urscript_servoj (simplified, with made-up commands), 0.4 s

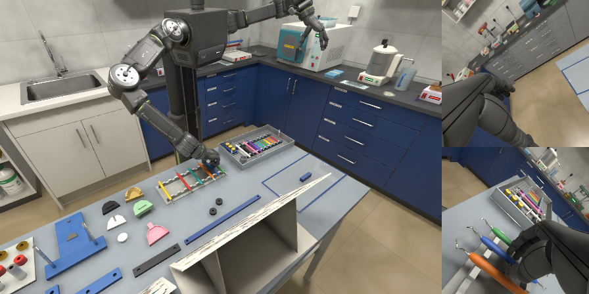R joints 33 72 -75 89 128 -37 -94, 378 -336 28, 2 5 -100, 29 95 5, 13, tips 12 26 104, 20 52 105, 5 52 105, -8 34 55, -18 33 50. L joints 109 51 -90 110 74 -81 61, 539 180 439, 0 0 -100, -100 0 0, 81, tips 13 10 103, 18 -89 104, 3 -90 105, -11 -90 102, -24 -88 86. Torso joints 891. Base. Camera 828 -864 647, -48 64 -60, 80 60 0
right: servoj([0.5752, 1.2572, -1.3123, 1.5500, 2.2304, -0.6479, -1.6483])
right: rq_move(213)
right: set_thumb([0.012, 0.026, 0.104])
right: set_index([0.020, 0.052, 0.105])
right: set_middle([0.005, 0.052, 0.105])
right: set_ring([-0.008, 0.034, 0.055])
right: set_little([-0.018, 0.033, 0.050])
left: servoj([1.8955, 0.8839, -1.5679, 1.9217, 1.2923, -1.4123, 1.0598])
left: rq_move(0)
left: set_thumb([0.013, 0.010, 0.103])
left: set_index([0.018, -0.089, 0.104])
left: set_middle([0.003, -0.090, 0.105])
left: set_ring([-0.011, -0.090, 0.102])
left: set_little([-0.024, -0.088, 0.086])
set_torso([0.891])
set_base([0.000, 0.000, 0.0000])

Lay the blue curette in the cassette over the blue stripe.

right: servoj([0.5763, 1.2550, -1.3138, 1.5481, 2.2280, -0.6481, -1.6462])
right: rq_move(255)
right: set_thumb([0.013, 0.031, 0.104])
right: set_index([0.020, 0.047, 0.105])
right: set_middle([0.005, 0.047, 0.105])
left: servoj([1.8953, 0.8829, -1.5679, 1.9201, 1.2926, -1.4122, 1.0591])
